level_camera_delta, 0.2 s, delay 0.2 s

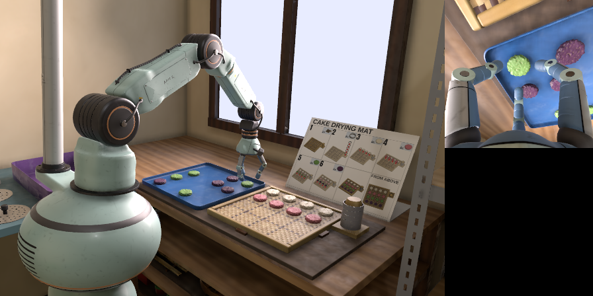R 108 488 1398, -1 100 0, -99 -1 11, 60, tips 0 -38 146, 33 19 147, -33 19 146. Base. Camera 1349, 1 26 96, 100 -2 0

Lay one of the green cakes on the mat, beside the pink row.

R501520500500500500501t500499500i500500500m500500500
